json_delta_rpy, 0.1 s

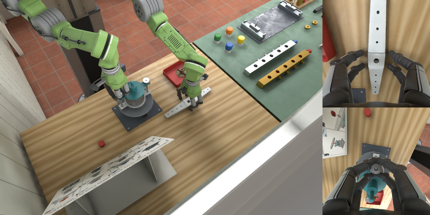R 513 -67 177, 0 0 -100, -98 -19 0, 0, tips 19 -6 147, 18 6 147, -18 5 146, -18 -4 146. L 624 215 15, 0 0 -100, 100 0 0, 56, tips 18 36 147, 18 -36 147, -18 -36 147, -18 36 147. Base. Camera 1019 -218 901, -43 30 -85, 58 82 0

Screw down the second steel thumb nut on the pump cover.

{"right": {"rotation": {"roll": 0.0, "pitch": 0.0, "yaw": -12.7}}, "left": {"position": {"x": 0.0, "y": 0.4, "z": -0.1}, "index": {"index_x": 0.0, "index_y": -0.1, "index_z": -1.1}}}
